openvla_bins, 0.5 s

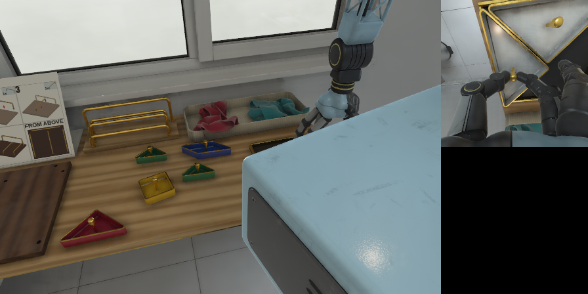R 345 -20 886, 4 80 59, -100 7 -3, 9, tips 0 -20 175, 30 94 176, 0 13 178, -30 94 176. Camera 611, -4 -80 -60

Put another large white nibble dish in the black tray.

129 130 130 128 128 128 0 128 128 128 128 128 128 128 128 128 128 128 128
